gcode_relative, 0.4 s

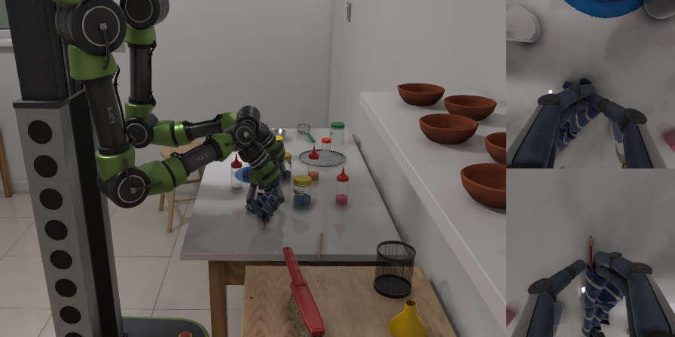R 437 24 47, 0 0 -100, -100 -2 0, 14, tips 0 -16 146, 12 15 146, -12 15 147. L 446 230 38, 0 0 -100, 96 29 0, 0, tips 0 3 141, 12 -2 143, -12 -8 145. Base. Camera 507 -1347 728, -7 93 -37, 100 7 -1

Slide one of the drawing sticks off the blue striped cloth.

T1 G91 G1 X-5.0 Y6.2 Z-2.0 A0.0 B0.1 C0.9 S13.4
